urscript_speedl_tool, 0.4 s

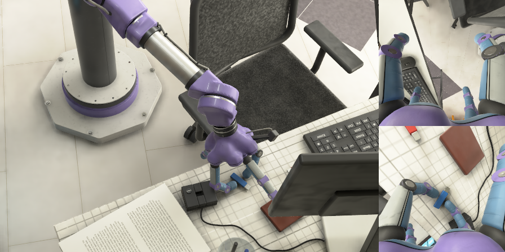R 205 1264 614, 30 89 -34, -76 1 -65, 27, tips 0 -24 162, 146 0 158, 0 24 162, -146 0 157. L 566 1124 1476, 0 100 0, -52 0 -85, 195, tips 0 110 179, 110 0 179, 0 -110 179, -110 0 179. Camera 2017, 5 85 53, 100 -6 0

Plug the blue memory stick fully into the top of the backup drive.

speedl(in_tool([0.000, 0.000, 0.000, 0.00, 0.00, 0.00]), a=5) # right
rq_move(238) # right
set_thumb([0.000, 0.014, 0.000]) # right
set_index([0.000, 0.000, 0.000]) # right
set_middle([-0.001, -0.014, 0.000]) # right
set_ring([0.000, 0.000, 0.000]) # right
speedl(in_tool([0.000, 0.000, 0.000, 0.00, 0.00, 0.00]), a=5) # left
rq_move(0) # left
set_thumb([0.000, 0.000, 0.000]) # left
set_index([0.000, 0.000, 0.000]) # left
set_middle([0.000, 0.000, 0.000]) # left
set_ring([0.000, 0.000, 0.000]) # left
